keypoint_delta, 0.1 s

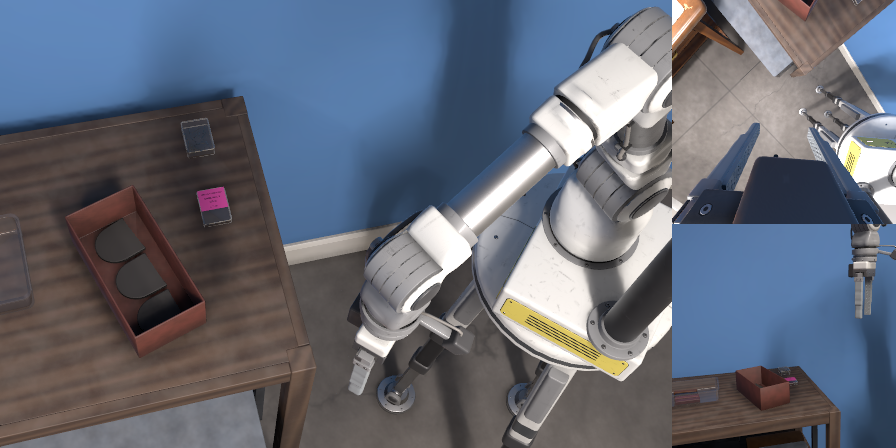R 151 1124 426, 0 100 0, 50 0 87, 70. Camera 1485, 8 88 48, 100 -9 0

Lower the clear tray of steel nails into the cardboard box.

R482515539497500501501500498
